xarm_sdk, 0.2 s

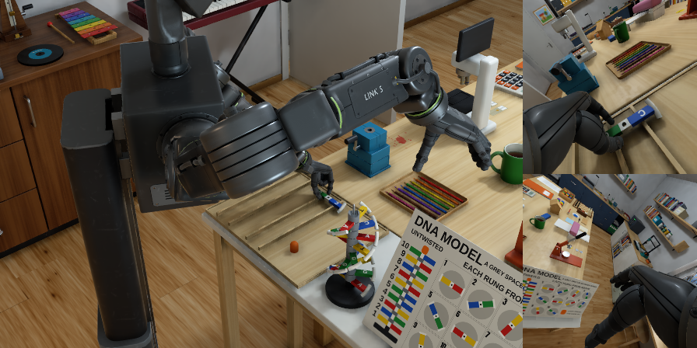R 462 -274 607, 0 0 -100, 100 0 0, 81, tips 13 -10 103, 18 89 104, 3 89 105, -11 90 102, -24 88 86. L 446 422 34, 11 -20 -97, -88 -48 0, 13, tips 12 -20 105, 13 -55 106, 6 -36 62, -8 -33 56, -18 -33 50. Base. Camera 28 -1148 1266, 12 80 -58, 98 -18 -4
right.set_servo_cartesian([461.6, -273.5, 607.2, -179.9, 0.0, 90.0])
right.set_gripper_position(850)
right.move_thumb(12.6, -10.3, 103.3)
right.move_index(17.7, 89.0, 104.3)
right.move_middle(3.3, 89.5, 105.3)
right.move_ring(-10.5, 89.9, 102.2)
right.move_little(-23.7, 87.8, 85.8)
left.set_servo_cartesian([446.0, 421.8, 33.8, 179.9, -13.2, -61.6])
left.set_gripper_position(140)
left.move_thumb(12.4, -20.1, 104.7)
left.move_index(12.6, -55.5, 105.9)
left.move_middle(5.6, -36.4, 62.2)
left.move_ring(-8.0, -33.4, 55.5)
left.move_little(-17.8, -32.5, 49.8)
base.move(0.0, 0.0, 0.0)

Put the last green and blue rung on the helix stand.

right.set_servo_cartesian([461.2, -273.5, 607.3, -179.9, 0.0, 90.0])
left.set_servo_cartesian([445.8, 422.0, 29.8, 180.0, -13.1, -61.5])
left.set_gripper_position(60)
left.move_thumb(12.4, -25.1, 104.7)
left.move_index(13.6, -48.5, 105.9)
left.move_middle(5.6, -36.5, 61.8)
left.move_little(-17.8, -32.5, 49.7)
base.move(0.1, -0.1, 0.0)
